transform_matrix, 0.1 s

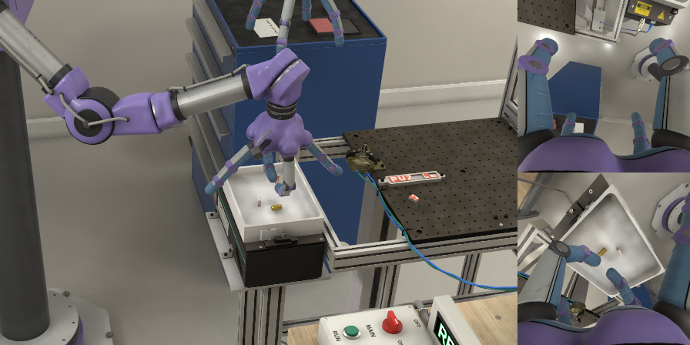R 675 -399 77, 0 0 -100, -26 96 0, 22, tips 0 -21 163, 146 0 157, 0 20 163, -143 0 160. L 737 -31 270, 0 0 -100, -37 -93 0, 195, tips 0 110 179, 110 0 179, 0 -110 179, -110 0 179. Camera 494 -1884 1105, 8 83 -55, 100 -6 5
right matrix: -0.965 -0.262 0.000 0.675 -0.262 0.965 0.002 -0.399 -0.001 0.002 -1.000 0.077; gripper: 0.022; thumb: 0.000 -0.021 0.163; index: 0.146 0.000 0.157; middle: 0.000 0.020 0.163; ring: -0.143 0.000 0.160
left matrix: 0.929 -0.370 -0.002 0.737 -0.370 -0.929 -0.002 -0.031 -0.002 0.002 -1.000 0.270; gripper: 0.195; thumb: 0.000 0.110 0.179; index: 0.110 0.000 0.179; middle: 0.000 -0.110 0.179; ring: -0.110 0.000 0.179

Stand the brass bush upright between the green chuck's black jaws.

right matrix: -0.963 -0.271 0.000 0.675 -0.271 0.963 0.002 -0.399 -0.001 0.002 -1.000 0.072; middle: 0.000 0.021 0.163; ring: -0.147 0.000 0.157
left matrix: 0.929 -0.369 -0.003 0.737 -0.369 -0.929 -0.002 -0.031 -0.002 0.003 -1.000 0.270
